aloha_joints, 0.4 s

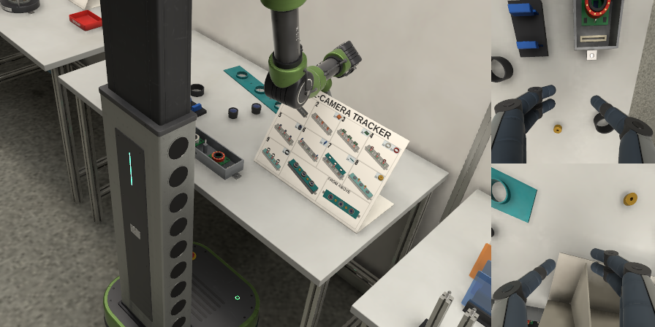R joints -10 10 78 40 -95 81, 490 -81 119, -1 0 -100, 34 -94 -1, 52, tips 0 -35 145, 12 34 147, -12 34 147. L joints 43 -16 102 -32 -111 -56, 208 416 102, 0 0 -100, -99 13 0, 52, tips 0 35 145, 12 -34 146, -12 -34 147. Torso joints 816. Base. Camera -797 -950 1123, 58 51 -63, 71 -70 8
[0.757, -0.281, 1.779, -0.561, -1.930, -0.969, 0.41, 0.000, 0.035, 0.145, 0.012, -0.034, 0.146, -0.012, -0.034, 0.147, -0.166, 0.167, 1.360, 0.693, -1.659, 1.405, 0.41, 0.000, -0.035, 0.145, 0.012, 0.034, 0.147, -0.012, 0.034, 0.147, 0.816, 0.000, 0.000, 0.000]

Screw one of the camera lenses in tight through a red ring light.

[0.755, -0.280, 1.779, -0.562, -1.931, -0.968, 0.41, 0.000, 0.035, 0.146, 0.012, -0.034, 0.147, -0.012, -0.034, 0.147, 0.158, 0.177, 1.345, 0.630, -1.832, 1.166, 0.41, 0.000, -0.035, 0.145, 0.012, 0.034, 0.147, -0.012, 0.034, 0.147, 0.816, 0.000, 0.000, 0.000]
